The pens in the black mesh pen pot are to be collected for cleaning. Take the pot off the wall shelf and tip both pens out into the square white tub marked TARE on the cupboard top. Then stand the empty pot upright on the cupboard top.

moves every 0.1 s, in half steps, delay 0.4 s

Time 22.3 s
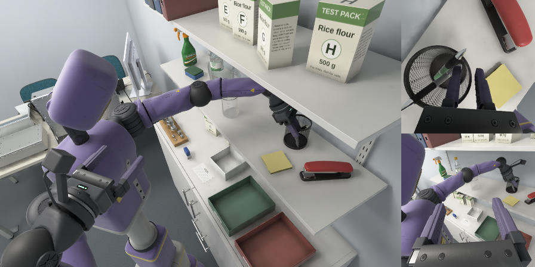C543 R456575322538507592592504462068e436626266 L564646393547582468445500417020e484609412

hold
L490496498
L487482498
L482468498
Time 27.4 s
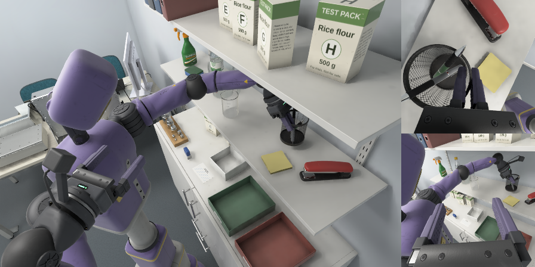C543 R456575322538507592592504462068e436626266 L558639392543581460431500427007e481606419

L474496486500496500500e488490516
L453496472500490500500
L431496459500482500500
L421496447500476500500
L417498440500470500500
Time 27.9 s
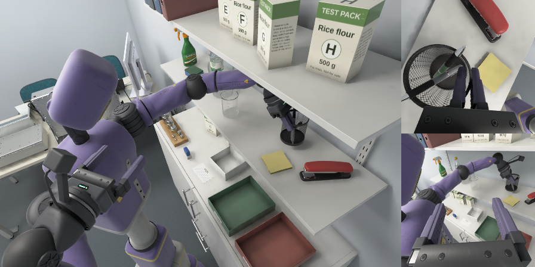C543 R457575322538507592592504462068e436626266 L557639392543581460432500427007e479605422

L420500437499466501500
L426502438499466501500
L428504438501466501500
L427504436501464501500
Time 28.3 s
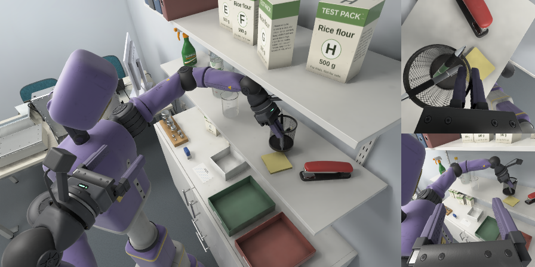C543 R456575322538507592592504462068e436626266 L543638382549581467444501417007e472602431

L426506435500464500500
L433510434500470500500
L443514436500476500500e533480422
L462516448500484500500e525486432
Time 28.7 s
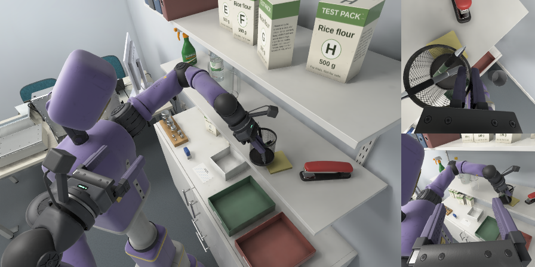C543 R457575322538507592592504462068e436626266 L527639369556581481468500405007e475598426

L482514465500490500500e517496450
L494508484
hold
hold
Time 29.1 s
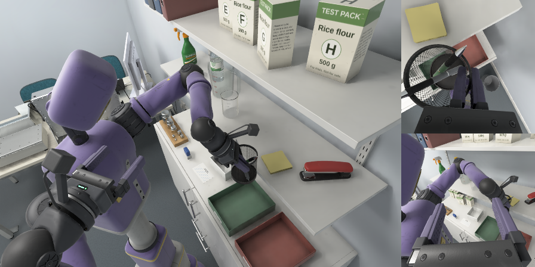C543 R456575321538507592592504462068e436626266 L514642355559580494489500401007e481594412

hold
hold
hold
L499500501
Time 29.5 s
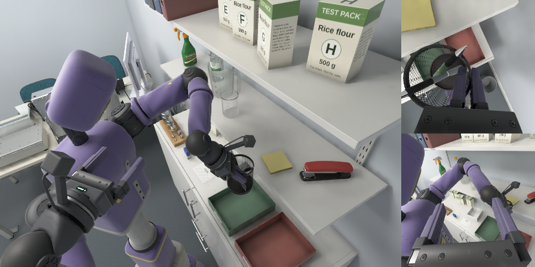C543 R456575321538507592592504462068e436626266 L513644351559581495492500400007e482594409

L501500504
hold
hold
L497498503
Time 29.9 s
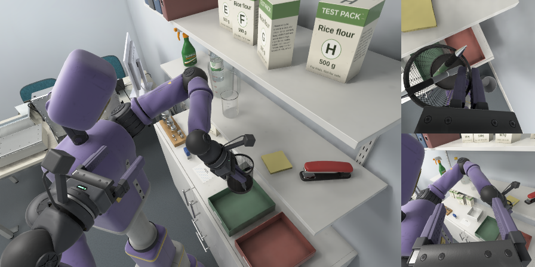C543 R456575321538507592592504462068e436626266 L513644351559581495492500400007e482594409

hold
hold
R497504503 L496504501
R497510503e495512497 L496510501e504526499
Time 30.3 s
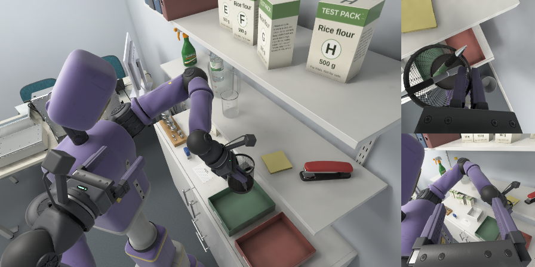C543 R456575321538507592592504462068e436626266 L514644352559581495492500400007e482595409

R497518503e491518492 L497518503e506542500
R496524501e492526494 L499524501e506546500
R496532501e493534495 L499530501e504550499
R497538503e495540497 L497538503e504556499
R497544503e492546497 L497544503e504560499
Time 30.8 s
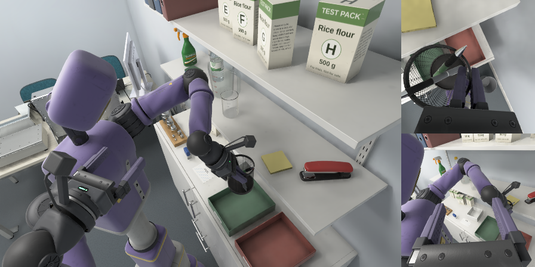C543 R456577321538507592592504462068e434628265 L514646351559581495492500400007e483599409

R497548503e492548497 L497546503e506558497
R497546503e495546497 L497544503e504556499
R497542503e496544498 L497542503e503554497
R497540503e499542499 L497540503e503550497
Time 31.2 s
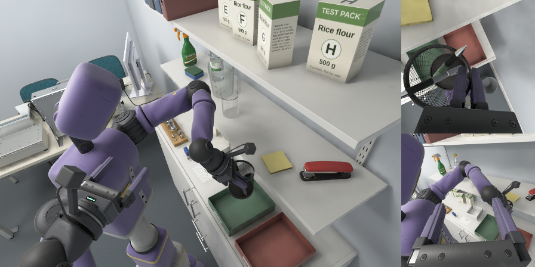C543 R456585321538507592592504462068e432637264 L514654351559581495492500400007e484611410

R497538503e499540499 L497538503e503550497
R497536503e499538499 L497536503e503548497
R497534503e499536499 L499534501e503544497
R497534503e499536499 L497534503e503542497
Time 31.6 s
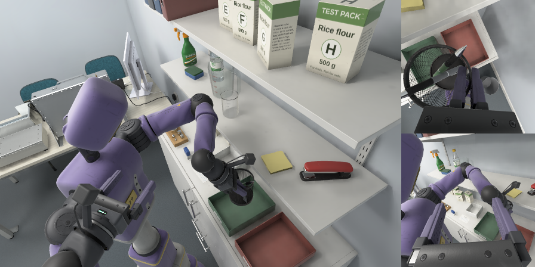C543 R456596321538507592592504462068e431647263 L514664351559581495492500400007e484623410

R496536501e499538499 L496534501e503542497
R496536501e501538499 L496534501e503544497
R499538501e501540499 L499538501e503550497
R499540501e501540499 L499538501e503550497
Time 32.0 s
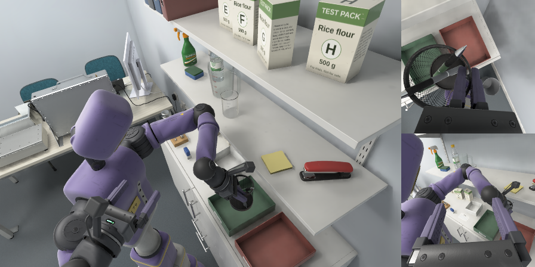C543 R456604321538507592592504462068e430654263 L514673351559581495492500400007e485633410

R497542503e499542499 L497540503e503550497
R497540503e499540499 L497540503e503548497
R497540503e499542499 L497540503e503548497
R497540503e500542500 L497540503e503548497
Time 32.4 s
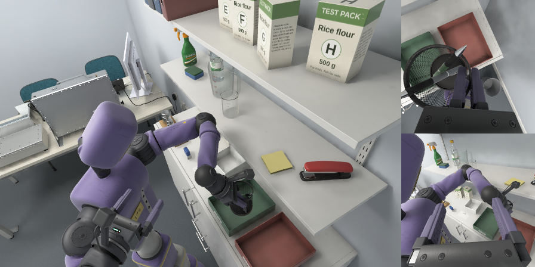C543 R456613321538507592592504462068e429663262 L514681351559581495492500400007e485644410

R497534503e501536499 L497534503e504544496
R497536503e501536499 L499534501e504544496
R497538503e501540499 L499536501e504546496
R499538501e501540499 L496538501e504548496
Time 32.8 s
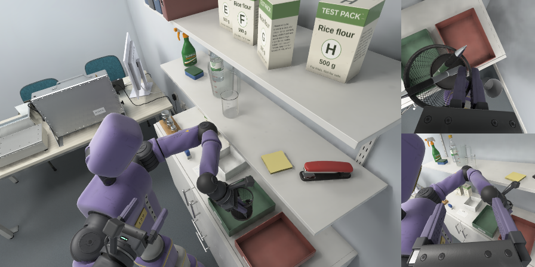C543 R456622321538507592592504462068e429672261 L514691351559581495492500400007e486654410

R499540501e500540497 L496540501e504548496
R497540503e501542499 L497540503e504550496
R497538503e501540499 L497538503e503548497
R497536503e501538499 L499536501e504546496
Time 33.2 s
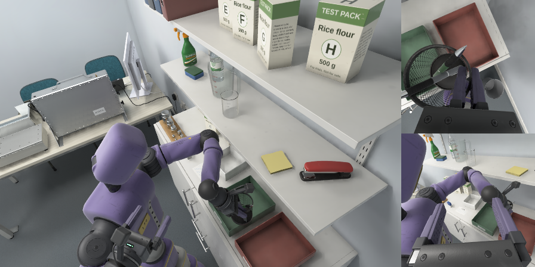C543 R456631321538507592592504462068e428680261 L514699351559581495492500400007e486664410

R497536503e501538499 L499536501501500501500e504546496
R497538503e500538497 L497536503e504544496
R497540503e500540497 L497538503e503548497
R497538503e501540499 L497538503e503550497
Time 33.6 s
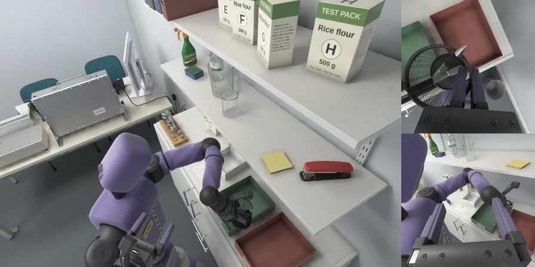C543 R457640321538507592592504462068e428689260 L514708351559580495492500400007e487675410

R497532503e501534499 L499532501e503544497
R497532503e500532497 L499530501e504542496
R496532501e502532496 L497530503e504544496
R496526501e504528496 L497526503e504546496
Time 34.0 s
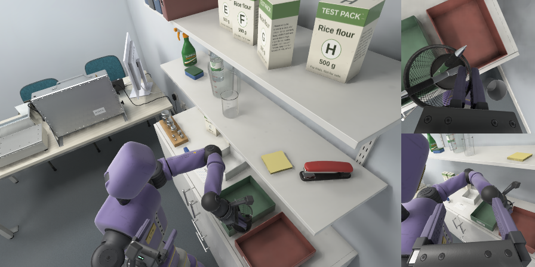C543 R457648321538507592592504462068e428697259 L514717351558581495492500400007e488685410

R497520503e503522497 L499518501e504536496
R497512503 L499512501e503524497
R497504503 Le501514499
hold
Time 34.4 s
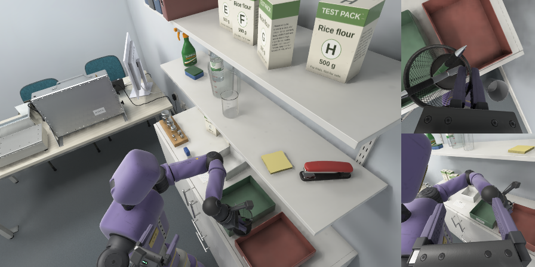C543 R456656321538507592592504462068e427704258 L514724352559581495492500400007e489695409

hold
hold
L499498523492496497500
L500498545483492496500
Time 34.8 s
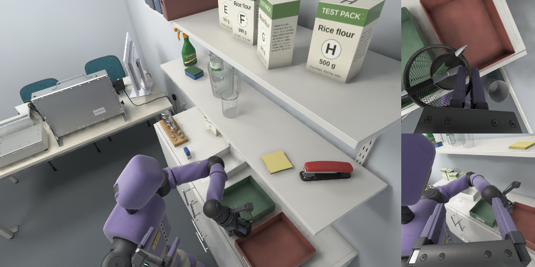C543 R456658321538507592592504462068e427705258 L514726351559581495492500400007e489698409

L502496565476490497500
L506496578470488497500
L507496583469486495500
L507494585468486494500
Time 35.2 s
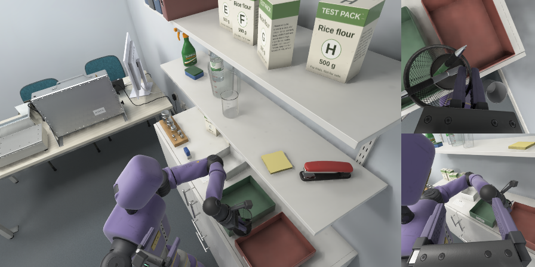C543 R456658321538507592592504462068e427705258 L514726356560579492495494400007e486699415

L507494585466486495500
L505494584466484495500
L505492584468484494500
L504492582468486494500
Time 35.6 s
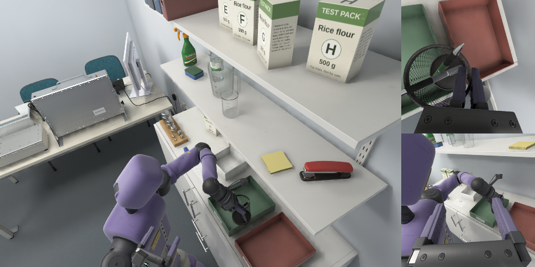C543 R456658322538507592592504462068e427705258 L516725374564574478503469405007e470699437

L504494580466486495500
L504494580466486495500
L504494580466486495500e445484504
L504494577466486495500e456492502
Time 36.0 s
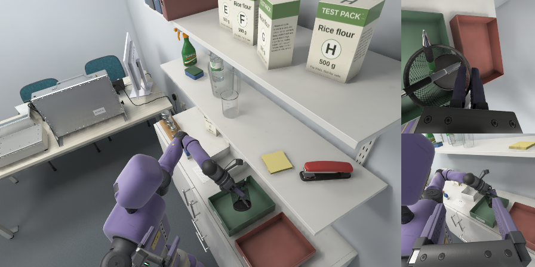C543 R456658322538507592592504462068e428705258 L518724392569564468512445417007e446692449

L503494578468484494500e466510501
L504496580468482494500
L501498577466484495500
L500498572466486495500
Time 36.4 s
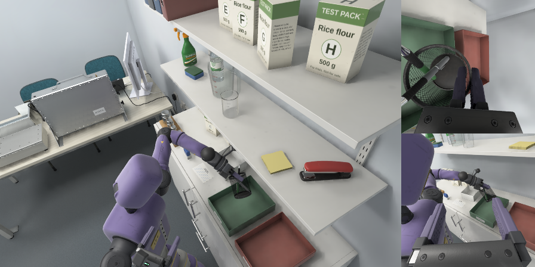C543 R456658322538507592592504462068e428705258 L519724410575552459518425436007e432688451

L499500568468486494500
L499500565466486492500
L499502562465486494500
L499504562466486495500
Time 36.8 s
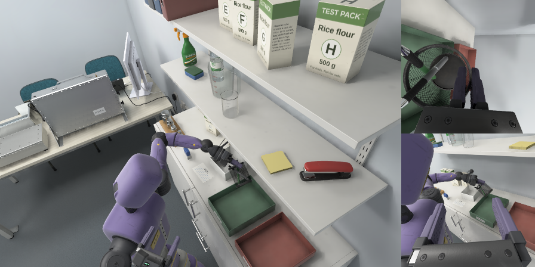C543 R456658322538507592592504462068e427705258 L520724427582538457521411460007e425699451

L498504558466486495500
L498506555466484495500
L497508551466484495500
L496508549466486495500
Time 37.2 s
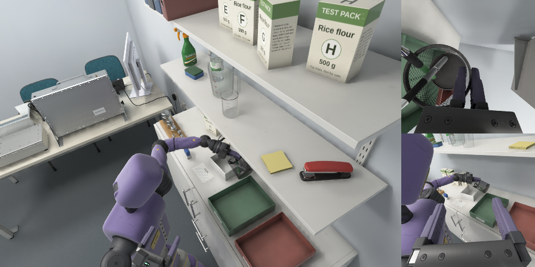C543 R456658322538507592592504462068e427705258 L520725442588523458520403488007e424709449

L496508544466486495500
L495508537466484495500
L494508529466486495500
L493506522469488495500
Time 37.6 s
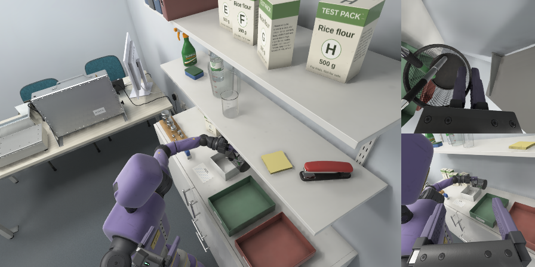C543 R456658322538507592592504462068e427705258 L520727454593509463516403516007e426716448

L492502518472488496500
L493500517473488497500
L495500515473488497500
L494502514475490496500
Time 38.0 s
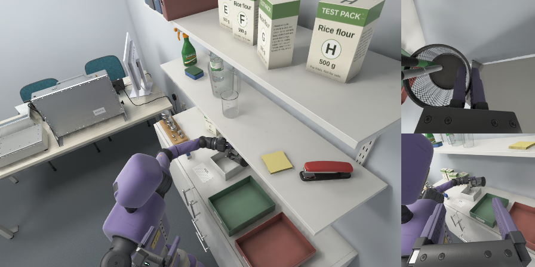C543 R456658322538507592592504462068e427705258 L520729461596498473510409541007e426721446

L492504512475490496500
L492502512478490496500e499520490
L494502511480492496500e502518490
L495502507485494498500e502512493
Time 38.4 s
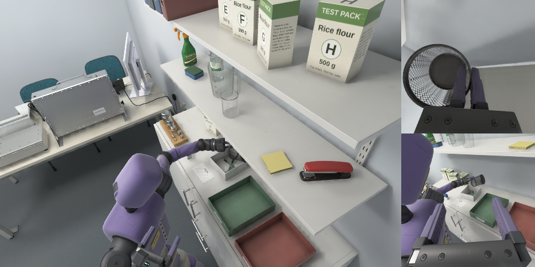C543 R456658322538507592592504462068e427705258 L519729465598490482503420560007e425724444

hold
hold
L497496500499500499500
hold
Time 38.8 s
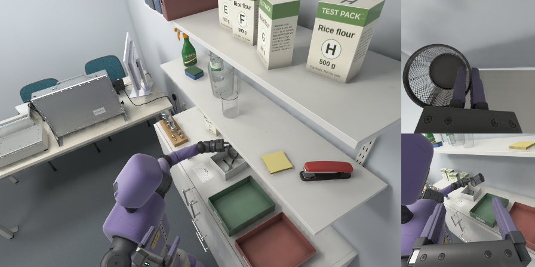C543 R456658322538507592592504462068e427705258 L518731468599486490497430571007e425728442

L496496498500500500500
L491496505507502505500
L484494515515504508500
L476492521522506513500
